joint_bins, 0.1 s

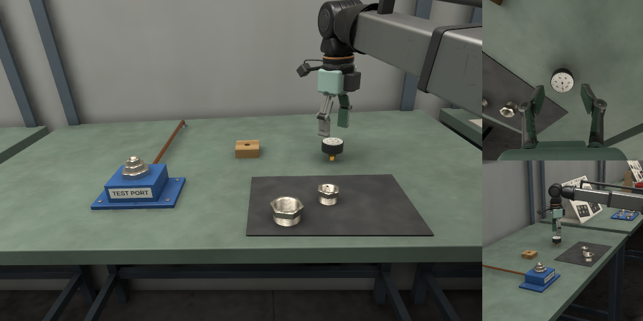R joints 72 98 156 156 0 -98 -27, 291 -727 83, 0 0 -100, -70 -72 0, 64. Torso joints 565. Base. Camera 443 -16 354, 8 -89 -44, -100 -6 -6

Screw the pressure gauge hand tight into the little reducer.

128 125 128 128 128 131 128 170 128 128 128 128
